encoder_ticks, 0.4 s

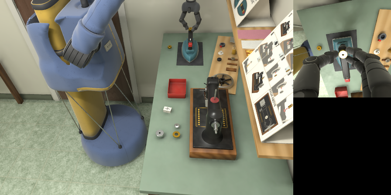R joints 143 -13 -124 100 -33 43 -143, 591 296 938, 0 0 -100, 99 -13 0, 20, tips 0 -22 176, 15 20 178, -15 21 178. Torso joints 480. Base. Camera 702 -1211 1801, -21 68 -70, 97 21 -9
3678,1896,640,3181,1672,2540,426,20,0,-22,176,15,20,178,-15,21,178,480,0,0,2048

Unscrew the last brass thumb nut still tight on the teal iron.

3627,1922,701,3169,1557,2519,799,37,0,-30,176,15,30,178,-15,30,178,480,0,0,2048
